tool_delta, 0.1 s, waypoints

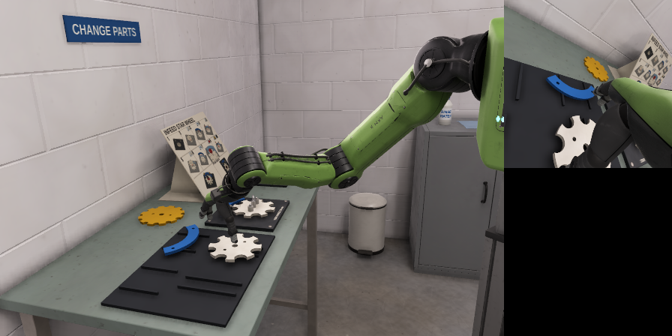R -94 415 875, 3 99 13, -62 -9 78, 96, tips 17 -5 124, 24 126 113, 4 120 123, -10 40 66. Base. Camera 512, -1 29 96, 100 5 0

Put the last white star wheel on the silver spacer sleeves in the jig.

R467513508504481507500t500500500i500501498r500501499 B500500500
